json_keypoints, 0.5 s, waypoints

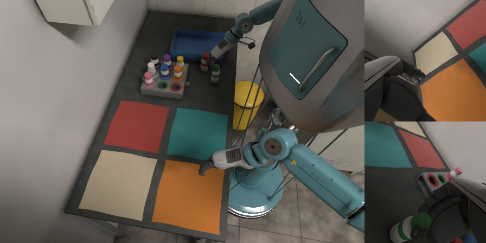R 178 -351 102, 0 0 -100, 99 16 0, 25, tips 15 27 124, 21 66 125, 4 67 125. L 334 170 203, 0 0 -100, -98 19 0, 96, tips 15 12 123, 21 -106 124, 4 -106 125. Base. Camera 506 400 885, -11 -53 -84, -98 21 0
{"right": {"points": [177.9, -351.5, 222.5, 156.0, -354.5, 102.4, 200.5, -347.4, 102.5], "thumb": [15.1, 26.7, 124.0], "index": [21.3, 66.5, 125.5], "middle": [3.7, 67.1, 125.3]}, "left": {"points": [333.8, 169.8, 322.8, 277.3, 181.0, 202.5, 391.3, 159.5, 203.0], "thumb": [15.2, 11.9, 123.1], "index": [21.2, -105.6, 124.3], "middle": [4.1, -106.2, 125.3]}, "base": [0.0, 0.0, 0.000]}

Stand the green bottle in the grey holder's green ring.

{"right": {"points": [180.9, -351.3, 317.6, 166.3, -353.4, 197.6, 196.3, -348.3, 197.7], "thumb": [15.4, 36.1, 121.8], "index": [20.9, 60.2, 124.0], "middle": [3.9, 62.8, 124.1]}, "left": {"points": [333.7, 169.9, 322.8, 277.3, 181.1, 202.5, 391.3, 159.5, 203.0]}, "base": [0.1, -0.1, 0.000]}
